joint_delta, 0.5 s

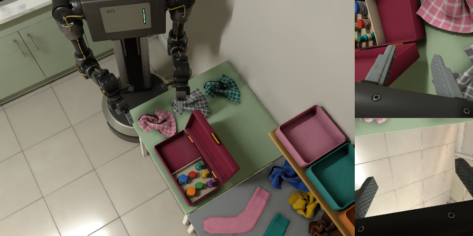R joints 7 -2 -26 126 2 -103 -96, 460 -78 189, 45 21 -87, 74 46 50, 110. L joints -4 -2 -7 134 -3 -95 -90, 449 200 176, 57 -9 -82, -81 12 -58, 51. Torso joints 845. Base. Camera 1177 4 1753, -39 10 -91, 17 98 3

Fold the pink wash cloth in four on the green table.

R499500502501501500497500 L501502497499496500507500 B500500591
